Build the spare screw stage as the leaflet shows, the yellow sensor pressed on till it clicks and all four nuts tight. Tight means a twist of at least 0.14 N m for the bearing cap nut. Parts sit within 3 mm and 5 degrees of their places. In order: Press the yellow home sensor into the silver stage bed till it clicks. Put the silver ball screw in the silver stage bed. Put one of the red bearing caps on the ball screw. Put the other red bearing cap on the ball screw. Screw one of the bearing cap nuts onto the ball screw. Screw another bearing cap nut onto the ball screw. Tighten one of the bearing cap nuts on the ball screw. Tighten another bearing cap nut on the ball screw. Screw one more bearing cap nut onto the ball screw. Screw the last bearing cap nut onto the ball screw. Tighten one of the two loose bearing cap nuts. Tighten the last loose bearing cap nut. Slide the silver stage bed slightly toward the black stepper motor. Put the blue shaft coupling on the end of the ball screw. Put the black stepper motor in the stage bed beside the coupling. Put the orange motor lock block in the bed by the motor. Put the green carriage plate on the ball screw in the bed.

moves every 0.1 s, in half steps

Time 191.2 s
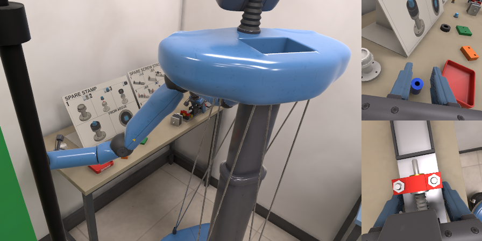C532 R544735659528590534577500436070e569667572 L389721509531546583594500465034e448676472

L495518496
L495528496503500499500
L497536497
L497536497
R490500492 L499532497
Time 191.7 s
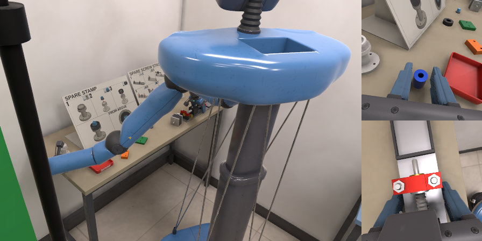C532 R544735659528590534577500436070e569667572 L389729509531544584594500465034e444673471

L498524499
L498516499
hold
hold
R490500492499500502514 L499500497500498500466
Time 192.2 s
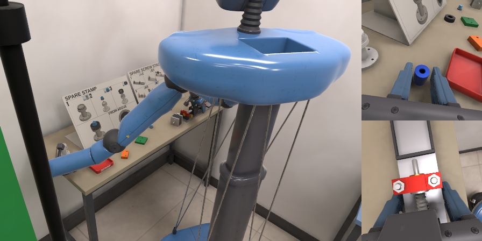C532 R544735659528590534577500436070e568667572 L389732509531545584594500466034e441671471

hold
L499502497500500500500
hold
hold
hold
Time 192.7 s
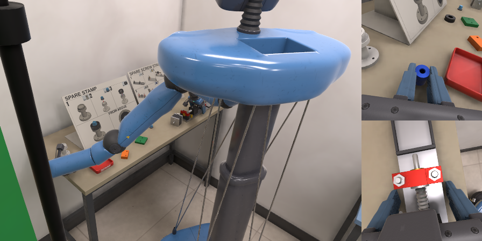C532 R543735658527590534577500436084e568667571 L388732509530544584594500466023e442671470

hold
hold
hold
hold
R500498500
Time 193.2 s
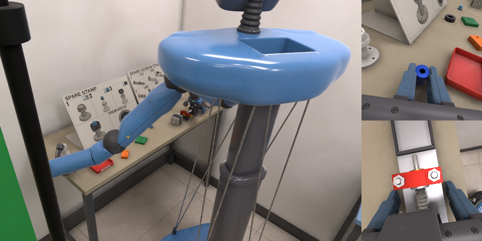C532 R543735658527590534577501436084e568667571 L388732509530545584594500466023e442671470

R502498501
hold
hold
hold
R500488500 L499488502
R498474499 L503476503
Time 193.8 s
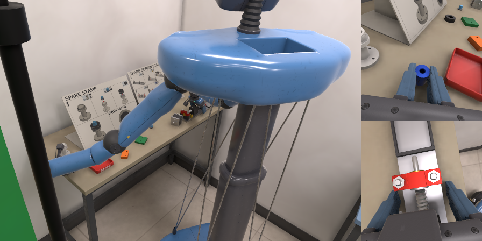C532 R543734658527590534577501436084e569667571 L388731509530545584594500466023e442672471

R496458494 L515468512495500502500
R492448486502498501500 L528462523492500505500
R486446476506494500500 L541466534486500508500
R472456456511490500500 L558476545481500510500
R457466437515486501500 L569486555479500511500
